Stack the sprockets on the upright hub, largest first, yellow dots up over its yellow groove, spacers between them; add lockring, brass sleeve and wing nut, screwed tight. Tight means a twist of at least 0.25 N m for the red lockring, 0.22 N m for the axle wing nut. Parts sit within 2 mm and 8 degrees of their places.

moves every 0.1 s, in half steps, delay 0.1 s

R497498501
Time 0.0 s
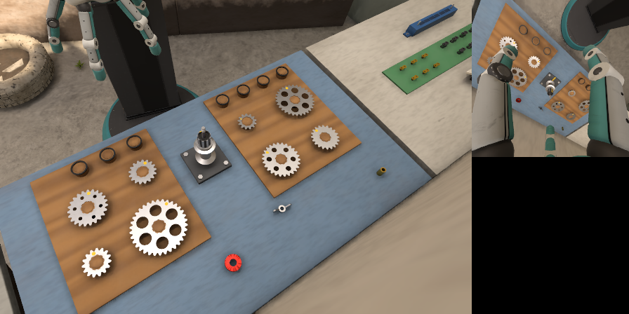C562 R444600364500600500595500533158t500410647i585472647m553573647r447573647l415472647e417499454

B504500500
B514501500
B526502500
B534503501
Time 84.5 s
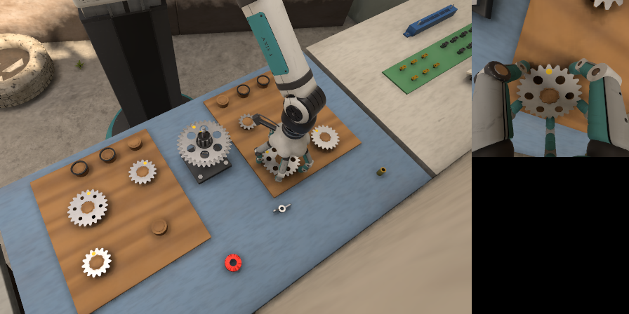C562 R539690350500600500600500508105t500435647i558481647m534547647r465548647l442480647e482559401

hold
hold
hold
R497486501
R497470501
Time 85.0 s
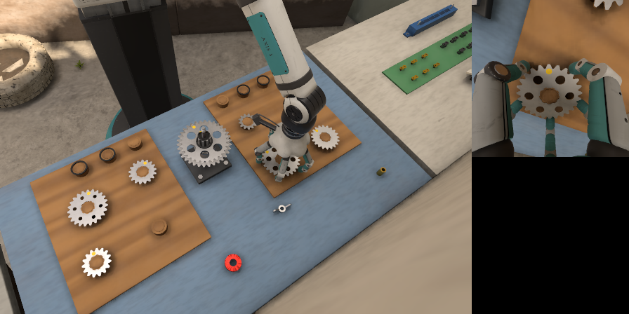C562 R539690350500600500600500508105t500435647i558481647m534547647r465548647l442480647e482559401

R493450502
R482434502500502500500
R461422501500506500500
R440418502500512500500
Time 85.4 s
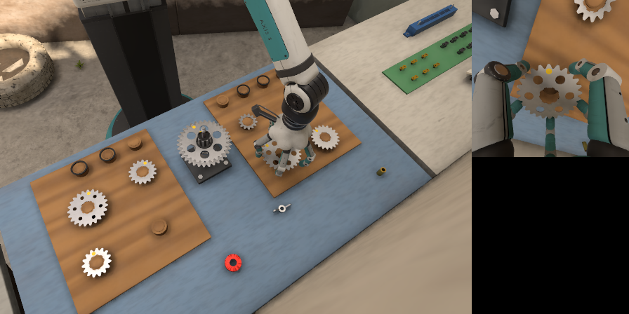C562 R537679350500600500600500507105t500435647i558481647m534547647r465548647l442480647e480551402

R427420504500516500500
R423422502502520501500
R423424502502524501500
R423424502500526500500
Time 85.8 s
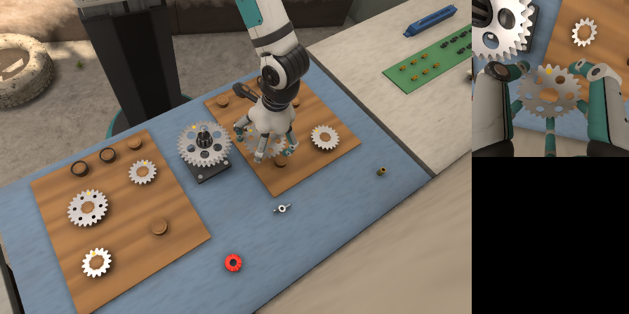C562 R522663350501600500600499495105t500435647i558481647m534547647r465548646l442480647e470534405

R418430505499526502500
R411436505501526503500
R404454502502524501500
R400472501502522501500
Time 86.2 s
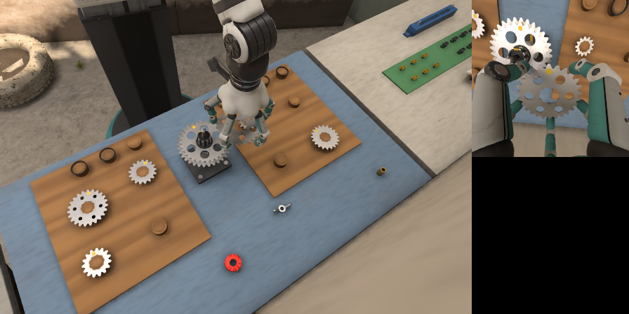C562 R504649351500600500597500475105t500435647i558481647m534546647r465548646l442480647e457520410

R408498503502518501500
R425522503499514502500
R453546502499508502500
R476558502
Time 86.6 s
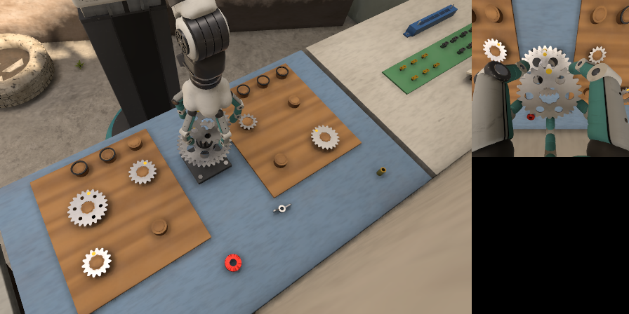C562 R487651351500600500593500464105t500435647i558481647m534546647r465548646l442480647e448515412

R491552501
R496534501
R497514501
R497502503
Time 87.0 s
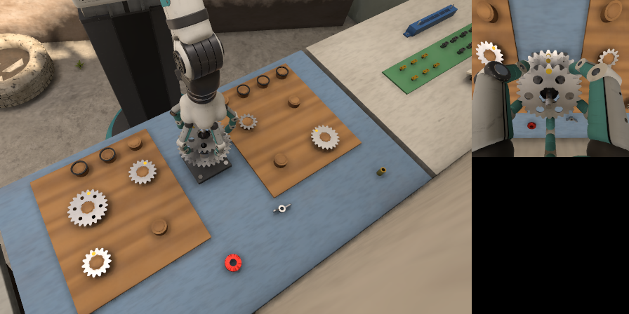C562 R485661351500600500593500463105t500435647i558481647m534546647r466548646l442480647e450519407

hold
hold
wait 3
R498502499502500501500
R499506497503502503500
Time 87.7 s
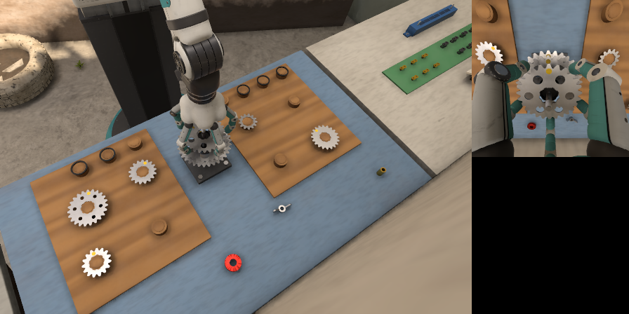C562 R485661351500600500593500463105t500435647i558481647m534546647r466548646l442480647e450519406

R498506499503502503500
hold
R497500503
hold
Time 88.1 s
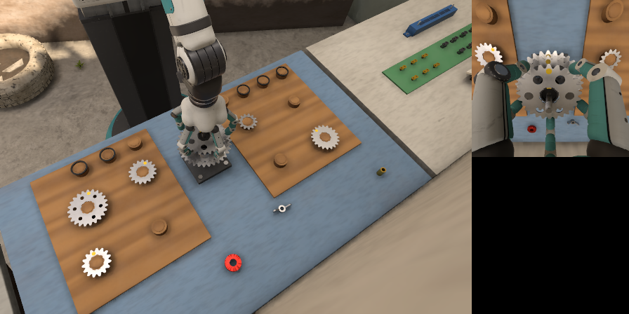C562 R485662351498600502593503463105t500435647i558481647m534546647r466548646l442480647e451521405

R496498501
R496498499
R498498499
R500498500
R502498501
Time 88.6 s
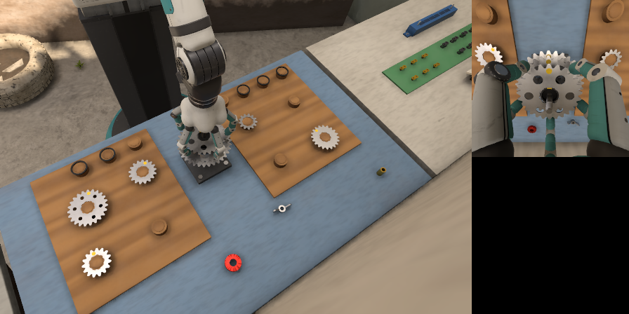C562 R485662351498600502593503463105t500435647i558481647m534546647r466548646l442480647e451521405

R501498504
R497496503
R495496502i495503499m498499499
R495498502
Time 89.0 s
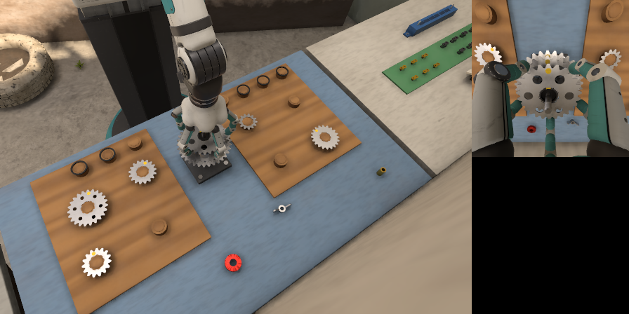C562 R485662351498600502593502463104t500435647i558481647m534546647r466547646l442480647e451521405

R496500499
hold
R497498501
hold
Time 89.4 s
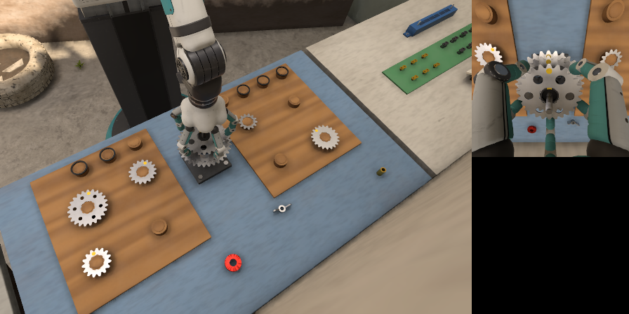C562 R485662351498600502593503463105t500435647i558481646m534547646r466547646l442480647e451521405

hold
R499500502
R499504502
R497508501
R497510501m499498500
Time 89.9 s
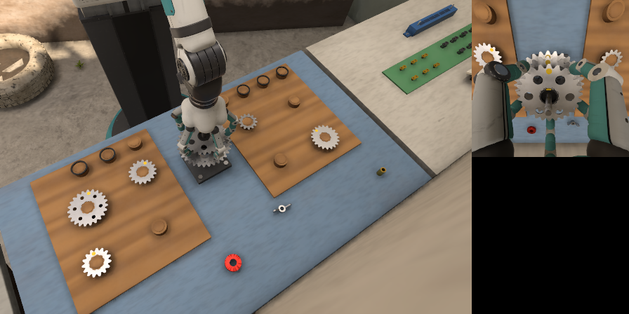C562 R485663351498600502593503463103t500435647i558482646m533546646r467546646l442480647e452522405

R498512499
R497512501
R497508501
hold
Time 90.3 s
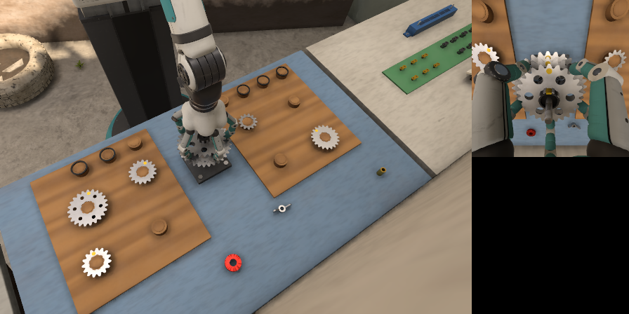C562 R485666351498600502593503463102t500435647i558482646m533545646r467546646l442481647e452523403

hold
hold
hold
R497496501500498500500i496501500m500500501r500500501l504502499
Rt500499500i500499501m503504501r497504501l500501500
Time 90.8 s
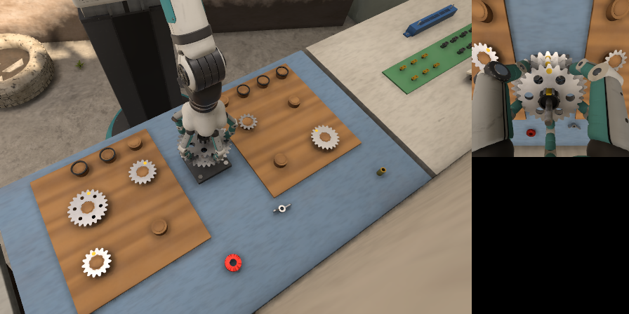C562 R485666351498600502593502463102t500435647i558482646m533545646r467546646l442481647e453523403

R497498501500498500500t500497500i505498501m506509501r494508501l494499500
Ri507497500m507509500r493509500l493498500
Rr494508499
Rr497503499
